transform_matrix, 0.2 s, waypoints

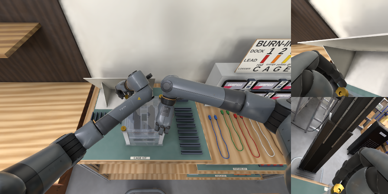R 404 -97 227, 0 0 -100, -94 34 0, 15, tips 17 29 124, 25 59 125, 6 62 125, -13 54 121. L 605 97 230, 0 0 -100, -64 -77 0, 16, tips 16 -29 123, 25 -60 125, 6 -63 125, -13 -56 121. Base. Head -1 52. Camera 126 -2 816, 62 -1 -78, -1 -100 0
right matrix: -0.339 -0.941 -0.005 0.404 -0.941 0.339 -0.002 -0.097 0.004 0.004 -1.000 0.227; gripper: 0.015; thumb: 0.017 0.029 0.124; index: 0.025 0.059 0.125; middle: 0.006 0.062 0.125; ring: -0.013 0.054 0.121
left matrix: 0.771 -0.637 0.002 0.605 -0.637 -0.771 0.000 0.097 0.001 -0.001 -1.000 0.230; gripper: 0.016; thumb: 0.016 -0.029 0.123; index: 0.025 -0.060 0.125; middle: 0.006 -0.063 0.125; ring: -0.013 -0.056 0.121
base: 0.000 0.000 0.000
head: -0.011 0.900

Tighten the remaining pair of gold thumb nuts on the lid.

right matrix: -0.569 -0.822 -0.006 0.403 -0.822 0.569 -0.001 -0.096 0.004 0.005 -1.000 0.228; gripper: 0.001; thumb: 0.019 0.056 0.114; index: 0.024 0.044 0.119; middle: 0.006 0.053 0.121
left matrix: 0.584 -0.812 0.002 0.605 -0.812 -0.584 0.000 0.099 0.001 -0.002 -1.000 0.229; gripper: 0.000; thumb: 0.019 -0.054 0.115; index: 0.024 -0.045 0.119; middle: 0.006 -0.055 0.122
head: -0.004 0.896
